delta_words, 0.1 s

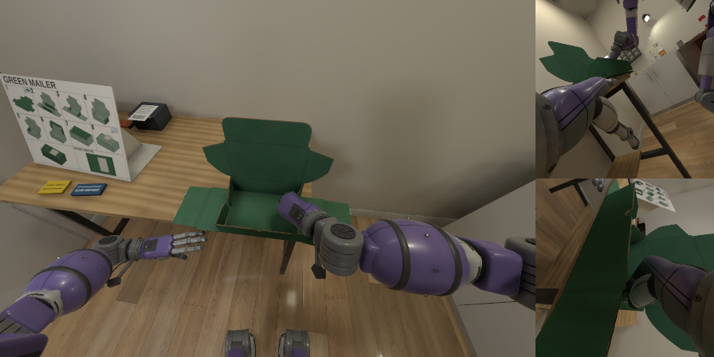R 82 465 266, 26 71 66, -88 -10 46, 0, tips 11 47 121, 16 57 127, 7 45 63, -10 43 56. L -253 616 167, 66 75 9, -74 66 -10, 96, tips 15 -2 124, 26 -140 101, 4 -150 105, -17 -142 100. Base. Head 0 52. Camera 1307, 0 79 62, 100 0 0

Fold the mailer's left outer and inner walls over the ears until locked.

R right 1 down 3 tipaway 0t508533480i511452469m500500500r500500500 L right 9 up 14 away 5 tipaway 1 tipright 7t500500500i500497495m500499499r500500500 B500500500 E500500
